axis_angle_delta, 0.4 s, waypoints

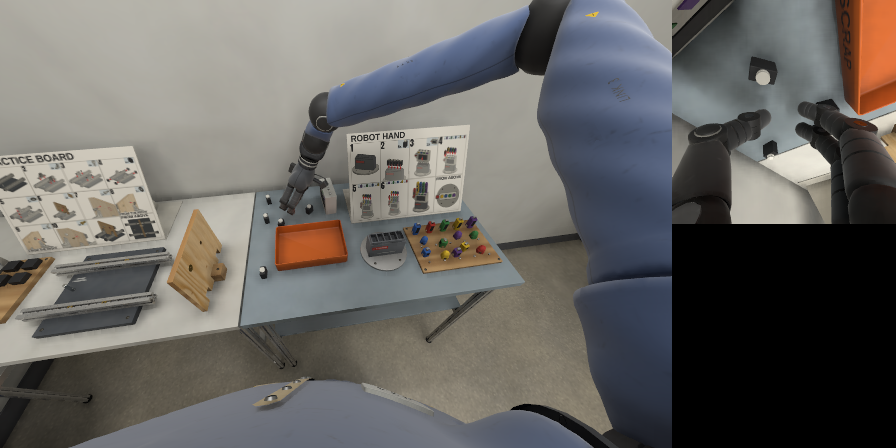R 709 218 46, -7 38 -92, -95 24 17, 33, tips 0 -29 177, 15 27 178, -15 27 178. Base. Camera 135 5 613, 65 6 -75, 9 -100 0

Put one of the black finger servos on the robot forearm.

position: -0.1 0.0 3.0; rotation: -0.26 0.00 -0.97 1.1; gripper: 3.3; thumb: 0.0 0.0 0.0; index: 0.0 0.0 0.0; middle: 0.0 0.0 0.0
